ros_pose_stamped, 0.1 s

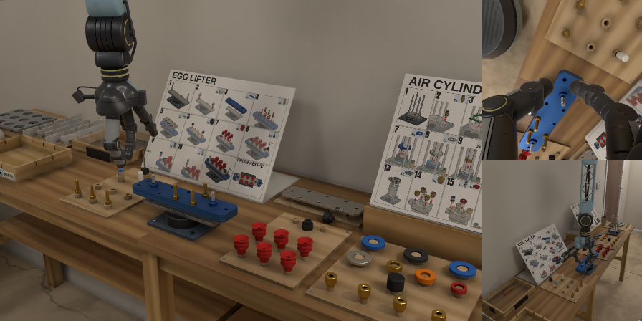R 581 143 935, 3 -1 -100, 93 37 2, 21, tips 0 -23 176, 30 125 157, 0 21 178, -30 124 157. Base. Camera -279 -722 1381, 79 50 -36, 53 -85 -1
pose: {position: {x: 0.5808, y: 0.1430, z: 0.9348}, orientation: {x: 0.560, y: 0.829, z: 0.005, w: 0.013}}
gripper: {position: 0.0211}
thumb: {thumb_x: 0.0000, thumb_y: -0.0234, thumb_z: 0.1757}
index: {index_x: 0.0303, index_y: 0.1247, index_z: 0.1570}
middle: {middle_x: 0.0000, middle_y: 0.0211, middle_z: 0.1779}
ring: {ring_x: -0.0303, ring_y: 0.1243, ring_z: 0.1571}
base: {forward: 0.0000, left: 0.0000, turn_left: 0.000}

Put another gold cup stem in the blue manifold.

pose: {position: {x: 0.5798, y: 0.1779, z: 0.9357}, orientation: {x: 0.508, y: 0.861, z: 0.002, w: 0.004}}
gripper: {position: 0.0214}
thumb: {thumb_x: 0.0000, thumb_y: -0.0235, thumb_z: 0.1756}
index: {index_x: 0.0303, index_y: 0.1243, index_z: 0.1577}
middle: {middle_x: 0.0000, middle_y: 0.0212, middle_z: 0.1778}
ring: {ring_x: -0.0303, ring_y: 0.1238, ring_z: 0.1577}
